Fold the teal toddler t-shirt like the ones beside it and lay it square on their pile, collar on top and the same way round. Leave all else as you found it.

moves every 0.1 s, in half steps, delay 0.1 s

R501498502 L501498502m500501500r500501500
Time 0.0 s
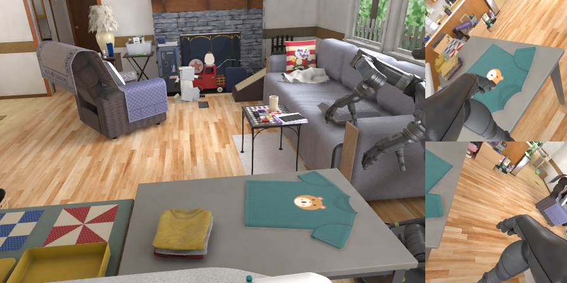C525 R636641591500600500406500533096t515488623i521606624m504606625r487607622l472604602e680589660 L640646498500600500595500467096t515512623i521394624m504394625r487393622l472396602e729608449

R501500504t500506501i500494501m500494500r500494500l500496502 L498498509500502500500t500494501i500506501m500506500r500506500l500504502
R502502508t500511501i500489501m500488500r500488500l500491504 L496500518500504500500t500489501i500511501m500512500r500512500l500509504
R502506516t500511501i500488501m500488500r500488500 L491504529500506500500t500488501i500512501m500512500r500512500
R502508522t500512500i500488500m500488500r500488500 L484506543500510500500t500487500i500512500m500512500r500512500
R501512529500502500500t500512500i500489500m500488500r500488500l501495503 L478508559500514500500t500488500i500511500m500512500r500512500l501505503
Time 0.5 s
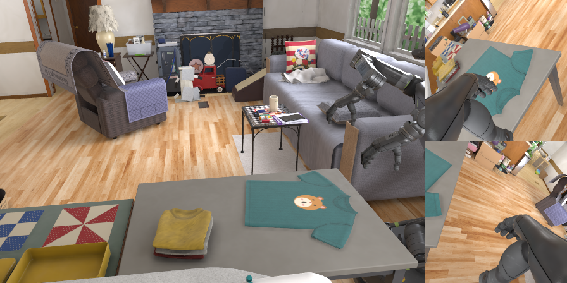C525 R636643594500600500406500533075t515501624i521591626m504592625r488592622l472596606e680590663 L638647504500600501593500463074t515498624i521409626m504408625r488408622l472404606e723608448

R503514534t500512500i500490500m500488500r500488500l501490503 L474510573500516500500t500488500i500510500m500512500r500512500l501510503
R504516538500502500500t500502500i500499500m500496500r500495500l500490502 L470514582500518500500t500499500i500501500m500503500r500506500l501510502
R503518543500502500500t500511500i500495500m500498500r500495500l500491501 L467516589500520500500t500489500i500505500m500502500r500504500l500509501
R503520545500502500500t500501500i500497500m500497500l500498500 L467514593500522500500t500499500i500503500m500503500r500502500l500502500
R503520545500502500500t500503500i500495500m500495500r500496500l500496500 L467514595501522502500t500497500i500505500m500505500r500504500l500504500
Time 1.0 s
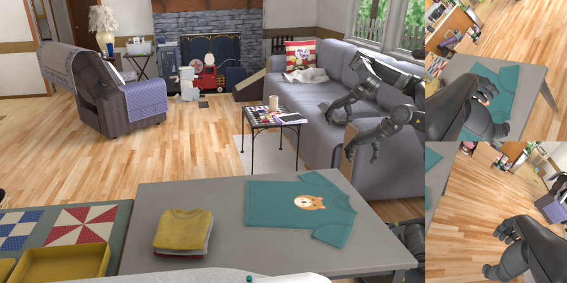C525 R637648604500600500406500535051t515515625i521581626m504582625r488580622l472583609e683593672 L629651526501600500585500447051t515485625i521419626m504418625r488420622l473417609e693616449

R505520544500502500500t500504500m500498500 L467514593501522502500t500496500m500502500
R505518544500502500500t501520497i500490499m500496499 L467514593500522500500t501481497i500510499m500504499
R505518544500502500500t500501500i500498500m500498500 L467516595500522500500t500499500i500502500m500502500e391558564
R505518542500502500500i500501500m500499500 L469516595501522502500i500499500m500501500
R507518544500504500500 L468514593499522502500
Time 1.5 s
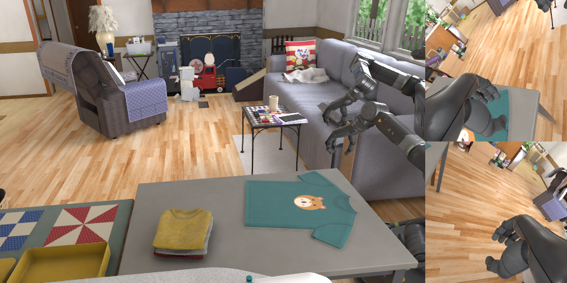C525 R637653616500600500407500536042t515520624i521576626m504577625r488578622l472580609e688597681 L620655551500600500572500430041t515480624i521424626m504423625r488422622l473420609e661633464

R507518544 L468514593501522502500
R505520544 L468514593501522502500
R505520542500502500500 L468514593500522500500
R505518542 L468514593500522500500
R505518544500502500500 L467514593501522502500
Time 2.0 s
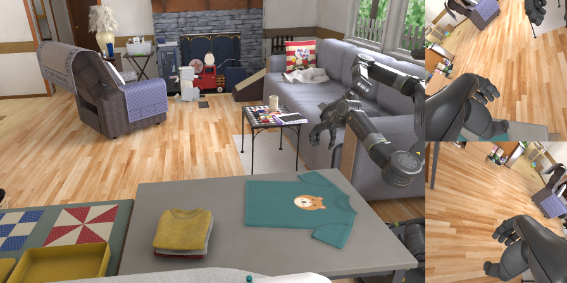C525 R638659627500600500408500538046t515516625i521577626m504577625r488578622l472580609e694601690 L610660576501600500556499417045t515483625i521423625m504423625r488422622l473420609e643641487

R505518542 L470514591501520502500
R506516538498502501500 L472512584502518501500
R505514534 L476510573502516501500
R505512528500502500500 L480508559501514502500
R505508519 L484506543501512502500
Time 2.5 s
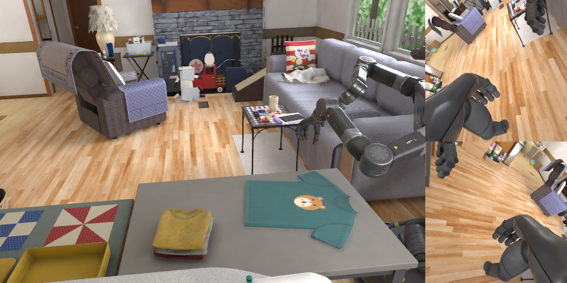C525 R639664637500600499408500540046t515516625i521577626m504577625r488578622l472580609e700605697 L602664598501600499541499409045t515483625i521423625m504423625r488422622l473420609e635644507

R504504514 L489504530
R502502508 L496500516502504501500
hold
L501498498500500500500
hold
hold
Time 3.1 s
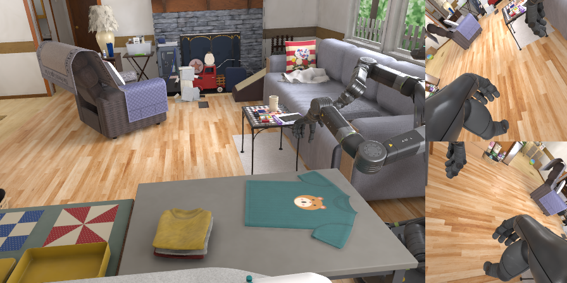C525 R639665639500600499408500540046t515516625i521577626m504577625r488578622l472580609e701606698 L601665602500600500537500407045t515483625i521423625m504423625r488422622l473420609e634644511

hold
hold
R504496499 L502496499
L502494499
R502496499
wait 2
B500500501
B501502507
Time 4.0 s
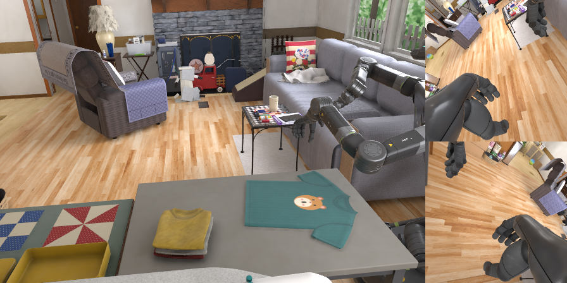C525 R639665639500600499408500540046t515516625i521577626m504577625r488578622l472580609e701606698 L601664602500600500537500407045t515483625i521423625m504423625r488422622l473420609e634644511

B503506518
B505510531
L498500494 B506513543
B508516553
B509519561
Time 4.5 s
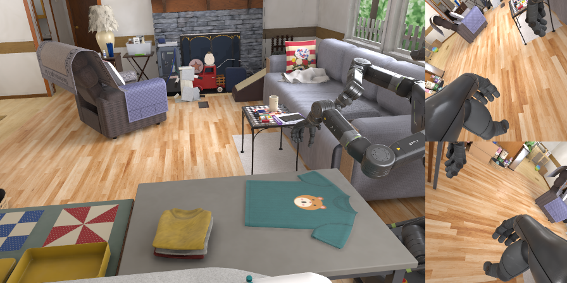C525 R629665624500600499405500530046t515516625i521577626m504577625r488578622l472580609e681606687 L595664583500600500547500412045t515483625i521423625m504423625r488422622l473420609e639644493

B509521567
B510523572
B511524576
B510524577
B510523574
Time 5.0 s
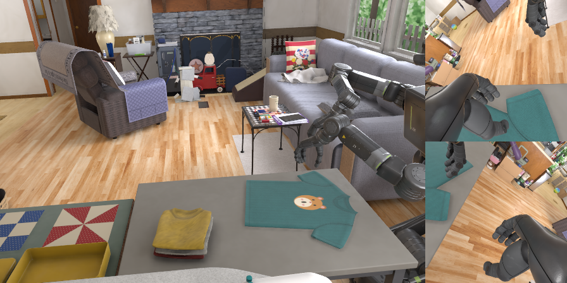C525 R612665581500600500400500504046t515516625i521577626m504577625r488578622l472580609e645606655 L590664533500600500569500428045t515483625i521423625m504423625r488422622l473420609e658644457

B510522571
B509520565
B508518559
B507515549
B506511538
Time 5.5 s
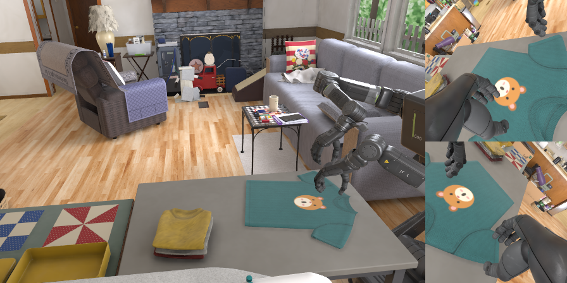C525 R607664539501600500402500479046t515516625i521577626m504577625r488578622l472580609e622606621 L598664486500600500585500447045t515483625i521423625m504423625r488422622l473420609e681644431

B504508527
R501498504 B502504513
hold
hold
hold
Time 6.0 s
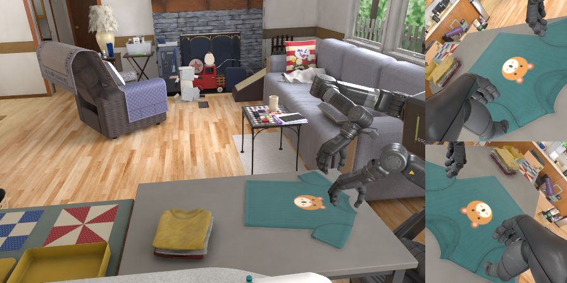C525 R608664528500600500404500472046t515516625i521577626m504577625r488578622l472580609e618606613 L602664475500600500588500453045t515483625i521423625m504423625r488422622l473420609e686644427

hold
hold
R502510499 L502510501
R502522501 L502522501
R502536501 L502536501
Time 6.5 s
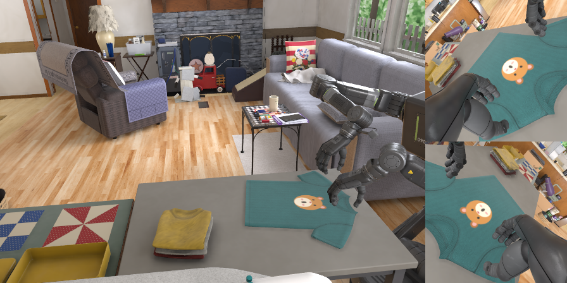C525 R608666528501600500404501472046t515516625i521577626m504577625r488578622l472580609e618607613 L602666475500600500588500453045t515483625i521423625m504423625r488422622l473420609e686645427

R501542502 L502542501
R501546502 L502548501
R502544501 L502544501
R502538499 L503538503
R502526499 L503528503501498502500
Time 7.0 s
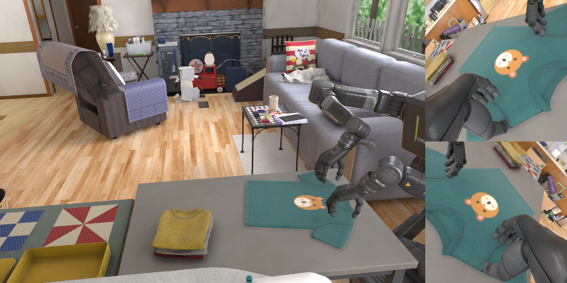C525 R608678528501600500404501472046t515516625i521577626m504577625r488578622l472580609e616614612 L602678475500600500588500453045t515483625i521423625m504423625r488422622l473420609e689651427

R502512501 L502514501
R502504501 L502504499500500500500
hold
hold
L501498502
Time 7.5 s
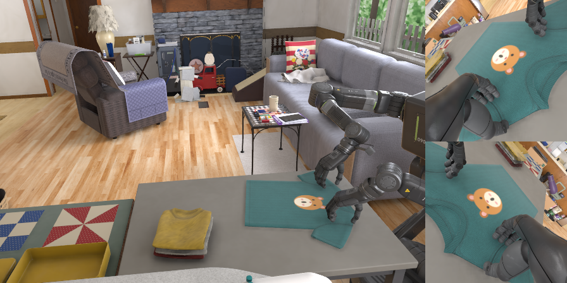C525 R608681528500600500404500472046t515516625i521577626m504577625r488578622l472580609e616615611 L602681475500600500588500453045t515483625i521423625m504423625r488422622l473420609e690652427

R501500502501500502500 L501500502
R501504502 L501502504
R501506502 L501506504
R500506500 L501506502
R502508499 L502508499
R502508501 L502508499
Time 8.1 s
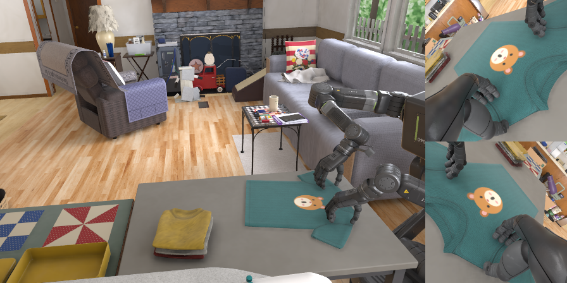C525 R607683528500600500404500472046t515516625i521577626m504577625r488578622l472580609e616617611 L602683476500600500588500453045t515483625i521423625m504423625r488422622l473420609e690653428

R502508501 L502508499
R502498501 L502498499
hold
hold
hold
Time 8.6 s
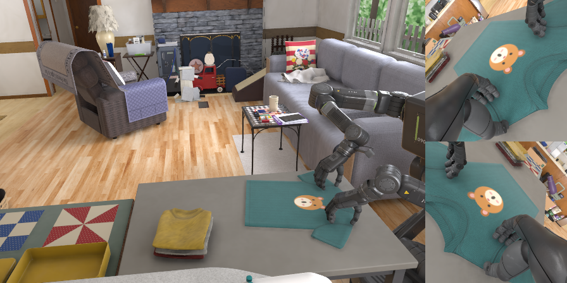C525 R608684528500600500404500472046t515516625i521577625m504577625r488578622l472580609e616617611 L602683476500600500588500453045t515484625i521423625m504423625r488422622l473420609e690653428

L502498501
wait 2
R502500499 L502500501
R502502499 L502502501
R502504501 L502504499m500500501
hold
Rm500500501 L502506499
hold
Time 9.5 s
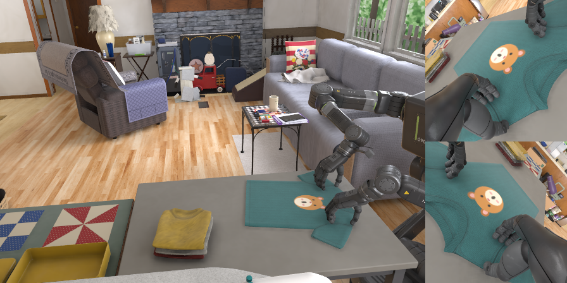C525 R608684528499600500404499472046t515516625i521577625m504577625r488578622l472580609e616617611 L602683476499600500588501453045t515484625i521423625m504423625r488422622l473420609e690654428

hold
Rt500504500i500496500m500496500r500496500l500495500 Lt500496500i500504500m500504500r500504500l500504500
Rt500505500i500495500m500495500r500495500l500494500 Lt500495500i500505500m500505500r500505500l500506500
R502506501t500505500i500495500m500495500r500495500l500494500 Lt500495500i500505500m500505500r500505500
Rt500505500i500495500m500495500r500495500l500494500 Lt500495500i500505500m500505500r500505500l500505500
R502504501i500495500m500495500r500495500l500495500 Lt500495500i500505500m500505500r500505500l500505500
Rt500505500i500495500m500495500r500495500l500495500 Lt500495500i500505500m500505500r500505500l500505500
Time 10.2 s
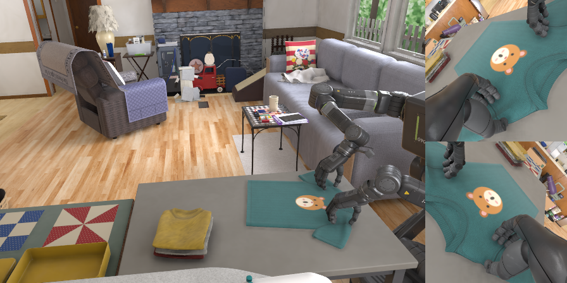C525 R608684528499600500404499472035t515521625i521571626m504571625r488571622l472571609e616617611 L602683476499600500588501453034t515478625i521429625m504429625r488429622l473427609e690654428

Rt500505500i500494500m500495500r500495500l500495500 Lt500495500i500505500m500505500r500505500l500505500
Rt500505500i500494500m500495500r500495500l500495500 Lt500494500i500505500m500505500r500505500l500505500
Rt500506500i500494500m500495500r500495500l500495500 L502506499t500494500i500506500m500505500r500505500l500505500
Rt500506500i500494500m500495500r500494500l501495500 Lt500494500i500506500m500505500r500505500l500505500
Rt500506500i500494500m500495500r500494500l501495500 Lt500494500i500506500m500505500r500505500l500505500
